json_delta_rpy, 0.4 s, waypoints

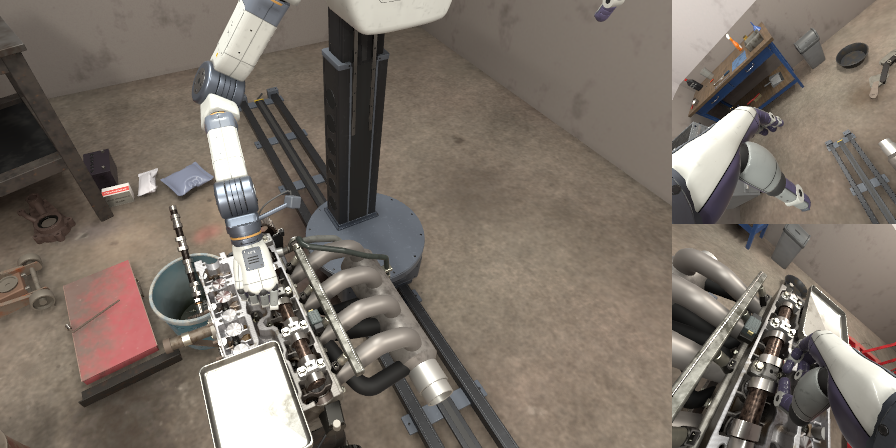R 432 -480 736, -1 1 -100, 99 -13 -1, 0, tips 16 37 105, 19 57 106, 6 43 68, -10 40 61, -21 40 55. L 624 -13 1259, 0 0 -100, -100 0 0, 96, tips 15 12 123, 21 -106 124, 4 -106 125, -13 -107 122, -28 -104 102. Base. Camera 921 -562 1474, -61 29 -74, 44 90 -1

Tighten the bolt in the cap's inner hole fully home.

{"right": {"position": {"x": -0.5, "y": 1.0, "z": 0.2}, "rotation": {"roll": -0.3, "pitch": -0.5, "yaw": -39.7}, "grip": 0.02, "thumb": {"thumb_x": 1.9, "thumb_y": 6.6, "thumb_z": -3.0}, "index": {"index_x": 0.9, "index_y": -5.2, "index_z": -2.0}, "middle": {"middle_x": 0.0, "middle_y": 0.6, "middle_z": -3.9}, "ring": {"ring_x": 0.3, "ring_y": 0.5, "ring_z": -2.7}, "little": {"little_x": -0.2, "little_y": 1.1, "little_z": -3.0}}, "left": {"position": {"x": 0.7, "y": 0.3, "z": -1.4}}, "base": {"forward": 0.1, "left": -0.1, "turn_left": 0.0}}
